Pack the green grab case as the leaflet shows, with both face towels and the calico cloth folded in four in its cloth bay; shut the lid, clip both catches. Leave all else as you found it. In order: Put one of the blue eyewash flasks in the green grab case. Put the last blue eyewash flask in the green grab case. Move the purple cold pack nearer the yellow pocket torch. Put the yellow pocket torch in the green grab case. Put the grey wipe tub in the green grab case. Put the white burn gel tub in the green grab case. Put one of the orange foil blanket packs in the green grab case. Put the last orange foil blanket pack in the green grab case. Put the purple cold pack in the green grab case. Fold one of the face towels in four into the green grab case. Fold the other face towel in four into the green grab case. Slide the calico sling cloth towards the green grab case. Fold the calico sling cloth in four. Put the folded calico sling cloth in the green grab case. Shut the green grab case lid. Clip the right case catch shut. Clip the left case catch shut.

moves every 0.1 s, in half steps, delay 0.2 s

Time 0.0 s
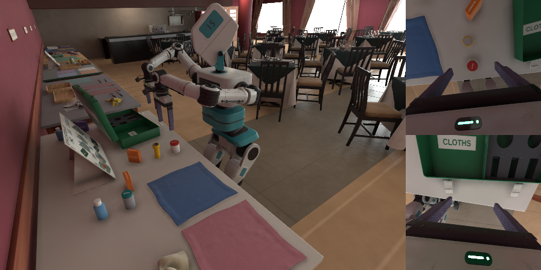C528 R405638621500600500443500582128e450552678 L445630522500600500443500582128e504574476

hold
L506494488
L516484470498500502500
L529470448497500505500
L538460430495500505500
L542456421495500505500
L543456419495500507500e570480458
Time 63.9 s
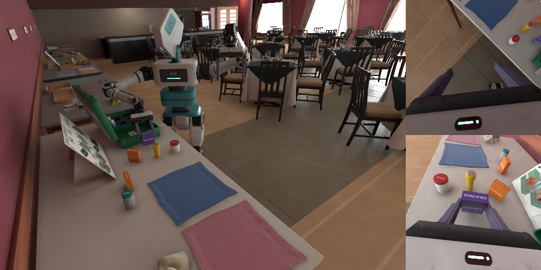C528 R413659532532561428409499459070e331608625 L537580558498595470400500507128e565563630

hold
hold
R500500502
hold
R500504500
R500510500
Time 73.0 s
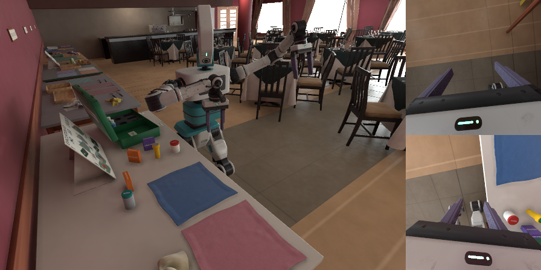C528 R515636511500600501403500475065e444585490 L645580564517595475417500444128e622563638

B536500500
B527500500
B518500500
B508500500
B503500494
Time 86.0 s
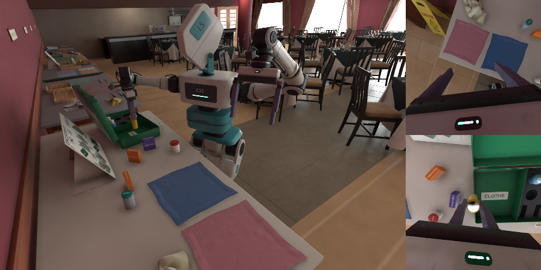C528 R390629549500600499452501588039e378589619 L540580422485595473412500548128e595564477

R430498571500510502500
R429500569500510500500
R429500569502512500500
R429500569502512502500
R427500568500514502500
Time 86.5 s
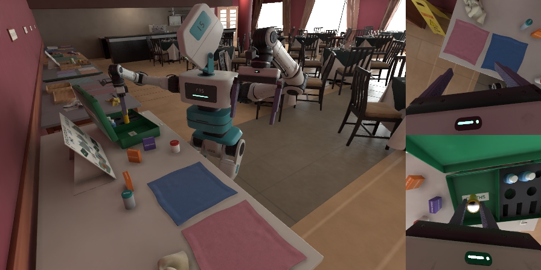C528 R371629569500600499460501592039e386592636 L540580422485595473412500548128e595564477

R427500568500514502500
R427500568500514502500
R427500568500516502500
R427500566500516502500
R427500566502516502500e503480503 Le500500500
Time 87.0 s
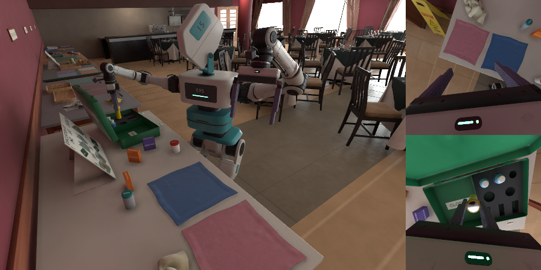C528 R351629588501600499472501596039e391593644 L540580422485595473412500548128e595564477

R427500566502516502500e502470498
R425500566501514504500
R424502564501514504500
R429514557500514502500
R436532545502512502500
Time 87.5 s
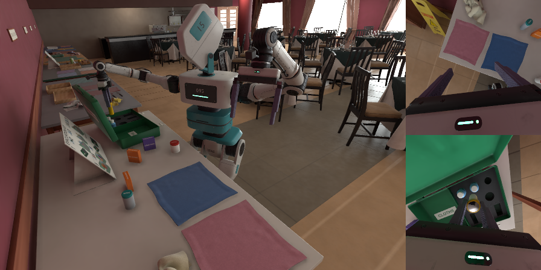C528 R332629607501600500487501599039e391589644 L540580422485595473412500548128e595564476

R450552526
R465562510501502504500
R478554501500502502500
R487538499
R493520497
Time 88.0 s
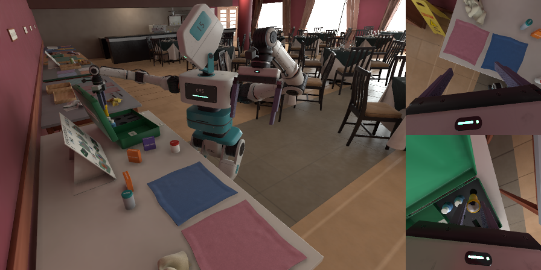C528 R317640618500600500495500600039e387590638 L540580422485595473412500548128e595564476

hold
hold
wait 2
R500502498
R499506496
R499510496
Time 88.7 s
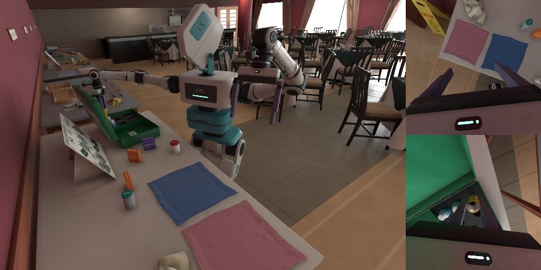C528 R315645618500600500496500600039e387590637 L540580422486595473412500548128e595564476

R500510498
R502510500
R502510500
R500510500
R500510500
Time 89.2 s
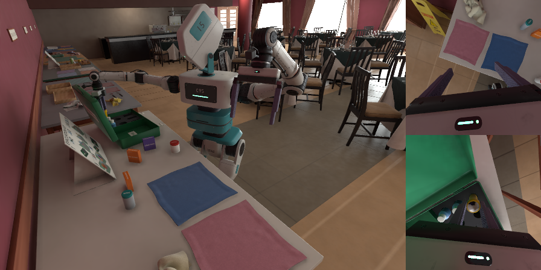C528 R315648617500600500496500600039e387590638 L540580422486595473412500548128e595564476

R500512500
R500510500
R500510500
R500510500
R500510500
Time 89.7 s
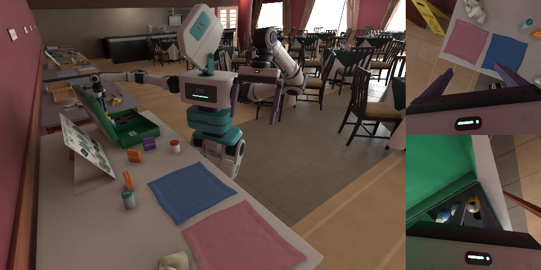C528 R315651617500600500496500600039e387590638 L540580422486595473412500548128e595564476

R500510500
R500510500
R500510500
R500512500
R500512500
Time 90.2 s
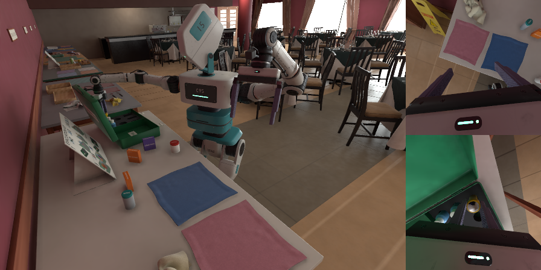C528 R315654617500600500496500600039e387590638 L540580422486595473412500548128e595564476

R500510500
R500510500
R500510500
R500506500
hold
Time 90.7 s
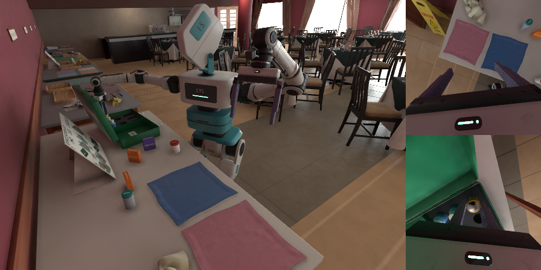C528 R315657617500600500496500600039e387590638 L540580422486595473412500548128e595564476

hold
R500500500
hold
hold
hold
R500502500500500500510
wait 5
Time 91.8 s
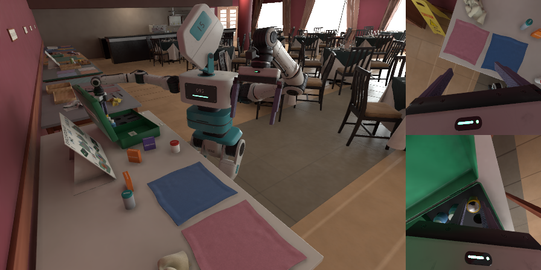C528 R315657617500600500496500600040e387590638 L540580422486595473412500548128e595564476

hold
hold
R500480500
R502458502
R508438500500498500500
R517426492500496502503
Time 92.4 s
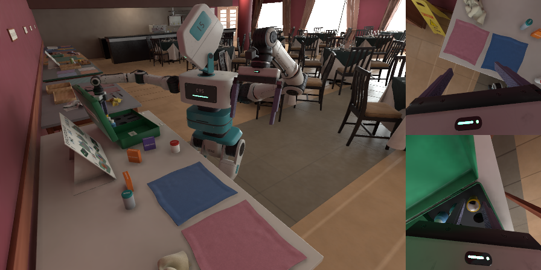C528 R315654617500600500496500600049e387590638 L540580422486595473412500548128e595564476

R537442473498490502500
R559466454499484504504
R573486443499482504500
R580498437499480504500
R580502435497480503500
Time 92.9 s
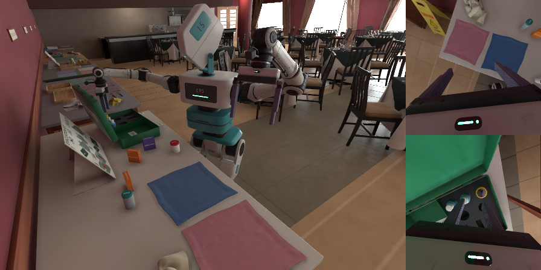C528 R325640610496600500487500599053e391588644 L540580422486595473412500548128e595564476

R579502433497480503504e519502520
R579504433497480503500e516506517
R579504433497478503500e508506508
R577502431497478503500
R574500428497480503500
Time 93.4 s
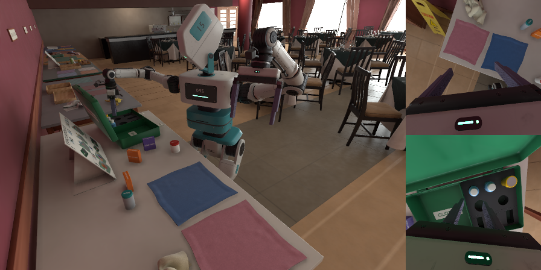C528 R346640593491600497468500595057e398587652 L540580422486595473412500548128e595564476

R573502424497480503500
R570502421495480503504
R566500422495480503500
R562498418495480503505
R559500415495482503500
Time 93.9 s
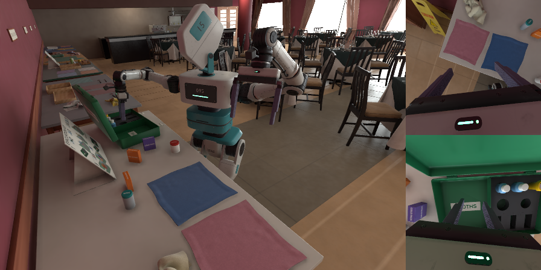C528 R366640572487599492451501587057e396588649 L540580422486595473412500548128e595564476

R556500414495482503500
R554498412495482503500
R552498410493482504500
R550498411493482504503
R547498409493482506500
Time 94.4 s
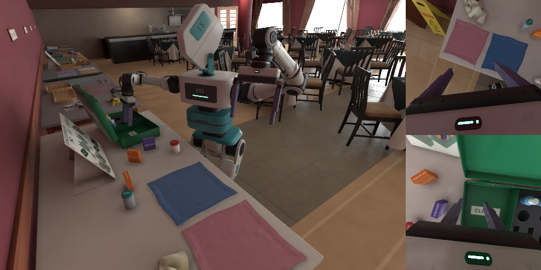C528 R381640549485598485436502577062e384591633 L540580422486595473412500548128e595564476

R547496409495484505500e472512402 Le500500500
R549496409495484503500
R549496409493482504500
R547498409493482504500
R547498409493482506503
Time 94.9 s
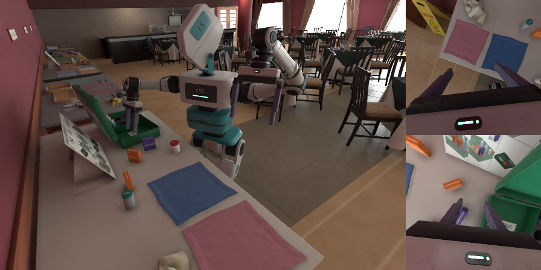C528 R394639524483596478425502566065e375595607 L540580422486595473412500548128e595564476

R549498409493482506500
R549496409493484504500
R549496409493484504500e520498414
R549498409493482504500e523496421
R547498407491482506500
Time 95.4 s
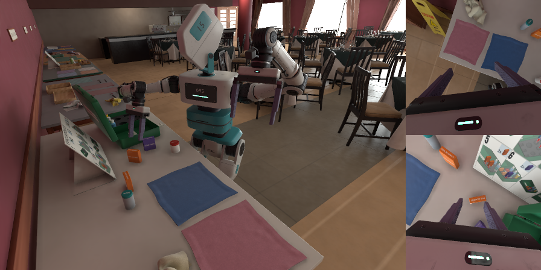C528 R406638501483594471416502554065e376598579 L540580422486595473412500548128e595564476

R543500406491484506500
R536504404491484504500
R529506401491484504500
R523510401491484504503
R514514398491486504500
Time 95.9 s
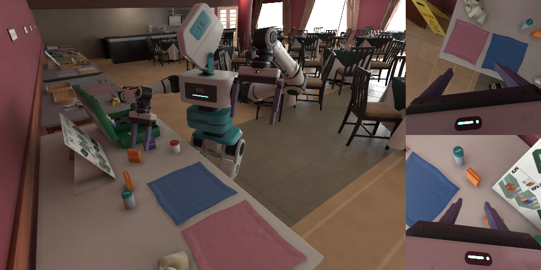C528 R419639472485591462408500539068e385597558 L540580422486595473412500548128e595564477

R506518398490486502500
R498520400488488503500e532502462
R490522400488488503500
R485522399488488503500
R487524405488490503500
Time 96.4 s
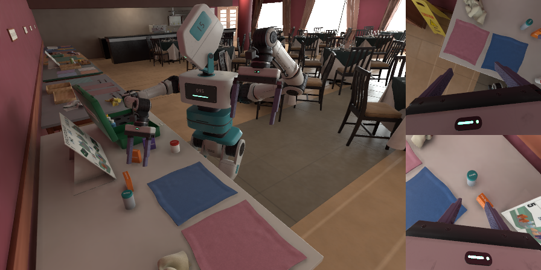C528 R422643445487588453404500527071e395598543 L540580422486595473412500548128e595564476

R489520425490492502500
R490512447
R492506473496498501500
hold
hold
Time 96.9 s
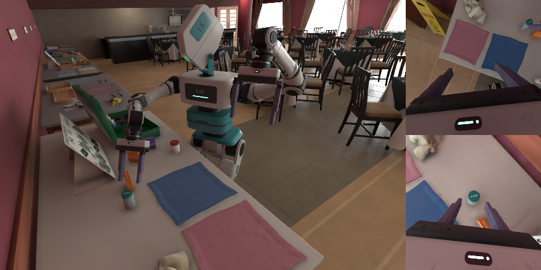C528 R419648425490585448402500519071e407601533 L540580422486595473412500548128e595564476

R498500500
R500502498498500500497
R499510494
R495520489
R496530480
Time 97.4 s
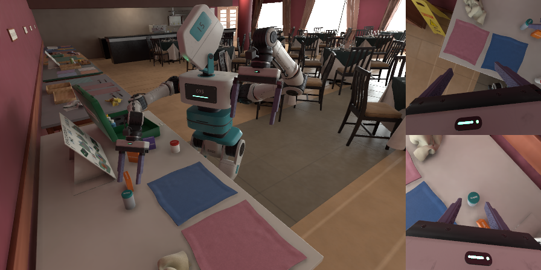C528 R419649424489584446402500519070e407601533 L540580422486595473412500548128e595564476

R494536475500502500496
R494540475
R494538475
R496530480
R497520486
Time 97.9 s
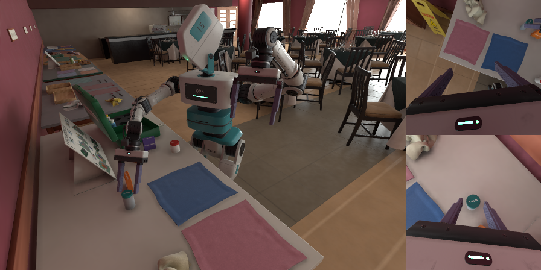C528 R417658418489584446402500520064e413604529 L540580422486595473412500548128e595564476

R496510493
hold
hold
R500500500500500500495
hold
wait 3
